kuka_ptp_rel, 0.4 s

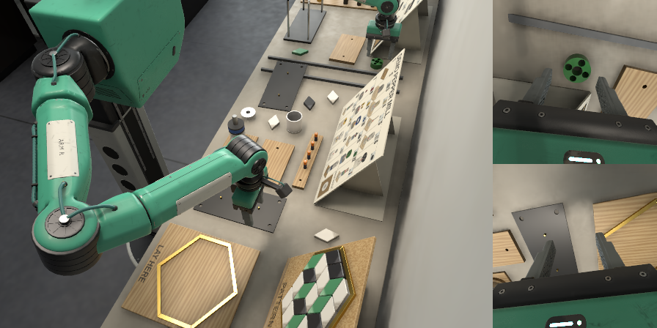R joints 83 55 -100 117 -101 78 -117, 498 -253 130, 0 0 -100, 0 -100 0, 60. L joints 71 53 -87 53 88 -73 -90, 674 577 52, 0 0 -100, -100 1 0, 65. Torso joints 773. Base. Camera 759 -744 975, -30 57 -77, 93 37 -10

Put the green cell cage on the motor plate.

L: PTP_REL {A1 0.06, A2 -0.10, A3 0.02, A4 -0.04, A5 -0.03, A6 -0.07, A7 0.05}
